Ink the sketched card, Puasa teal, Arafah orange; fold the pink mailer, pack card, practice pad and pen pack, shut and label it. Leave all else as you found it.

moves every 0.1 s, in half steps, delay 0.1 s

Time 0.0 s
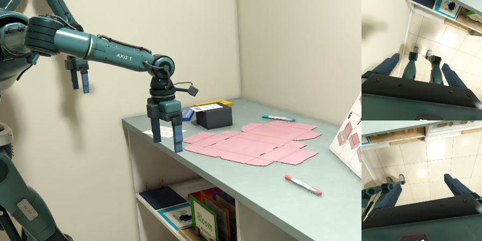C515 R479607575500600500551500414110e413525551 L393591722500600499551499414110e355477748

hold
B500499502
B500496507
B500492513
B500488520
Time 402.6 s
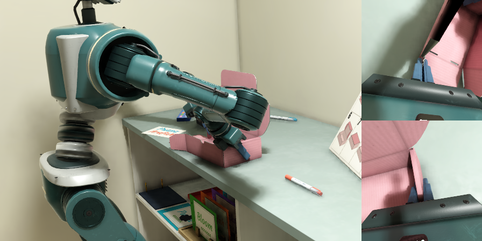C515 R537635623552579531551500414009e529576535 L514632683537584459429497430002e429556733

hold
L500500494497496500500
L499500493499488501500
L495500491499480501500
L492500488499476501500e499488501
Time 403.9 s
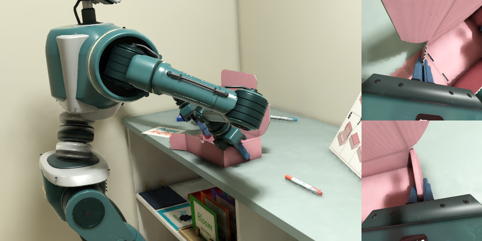C515 R537635623552579532551500414009e529576535 L511631679552584486477498403002e429561732

L498500483499468501500
L499500484500468503500
L502500484499468501500e533516485
L502500484499468501500e534516484
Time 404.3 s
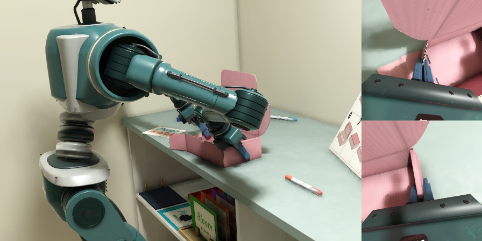C515 R537635623552579531551500414009e529576535 L511631677554584500503498400002e434565730

L500500486499468501500e536520482
R503506500500502497500 L500502486499466501514e536522480
L502500484499466501510e539522477
L503500486500468500521e537520475
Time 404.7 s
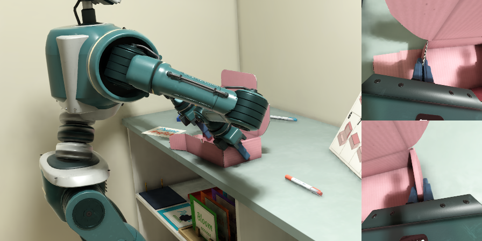C515 R537635623553579531551500414009e529576536 L511631674552585514529498404009e442570725

L506502489501468501500e537520473
L507500487501470501522e539518471
L507500485500482500500
L508500482
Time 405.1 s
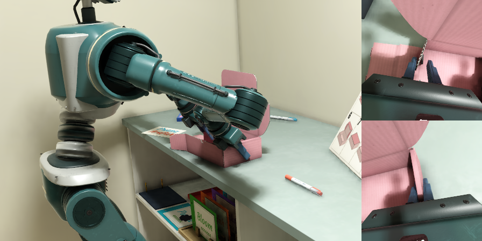C515 R537635623553579531551500414009e529576536 L512631671547585526549499413035e450574720

L512500478
L513500471
L516500471
L516500474
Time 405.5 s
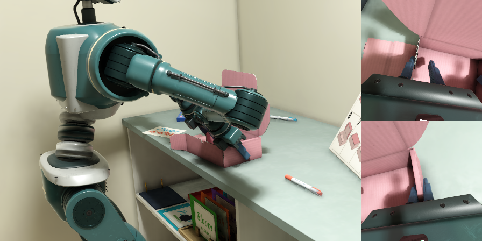C515 R537635623553579531551500414009e529576536 L514631666546585526550499414036e455576715

L518500478
L522500482
L523500489
L521502491
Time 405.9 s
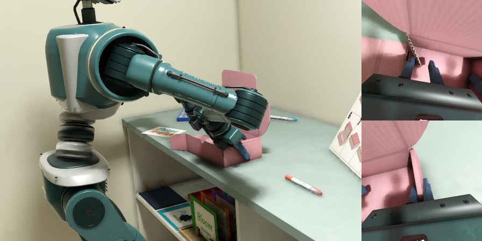C515 R537635623553579531550500414009e529576536 L519631661546585526550499414036e459577712

L520502495e514494492
L520502498
L516500502
L511500503
